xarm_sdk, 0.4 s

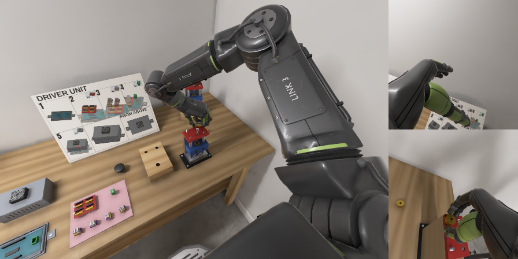R 468 -262 177, -5 -11 -99, -42 -90 13, 24, tips 15 27 124, 23 66 125, 6 66 126, -10 40 66, -21 39 60. L 398 195 608, 65 -64 -41, -76 -54 -37, 96, tips 15 12 123, 21 -106 124, 4 -106 125, -13 -107 122, -28 -104 102. Base. Head -29 45. Camera 95 -37 583, 62 -34 -71, -48 -88 0
right.set_servo_cartesian([468.0, -262.0, 177.0, 172.8, -0.2, -25.2])
right.set_gripper_position(214)
right.move_thumb(15.1, 26.8, 124.5)
right.move_index(23.5, 66.1, 125.3)
right.move_middle(6.3, 66.0, 125.5)
right.move_ring(-9.6, 40.1, 66.1)
right.move_little(-21.5, 38.9, 59.6)
left.set_servo_cartesian([398.3, 194.5, 607.6, -138.2, -56.4, -91.4])
left.set_gripper_position(850)
left.move_thumb(15.0, 12.0, 123.1)
left.move_index(21.1, -105.7, 124.2)
left.move_middle(4.0, -106.2, 125.3)
left.move_ring(-12.6, -106.9, 121.5)
left.move_little(-28.2, -104.4, 102.2)
base.move(0.0, 0.0, 0.0)
head.move(-28.6, 45.1)

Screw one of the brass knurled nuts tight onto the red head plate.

right.set_servo_cartesian([467.0, -263.0, 175.0, 172.7, -0.1, -25.4])
right.set_gripper_position(30)
right.move_thumb(16.8, 45.2, 119.5)
right.move_index(22.5, 57.2, 123.3)
right.move_middle(5.7, 56.8, 122.2)
right.move_ring(-9.6, 40.1, 63.6)
right.move_little(-21.0, 38.9, 57.1)
left.set_servo_cartesian([398.2, 194.0, 607.6, -138.2, -56.4, -91.4])
base.move(0.0, 0.1, 0.0)
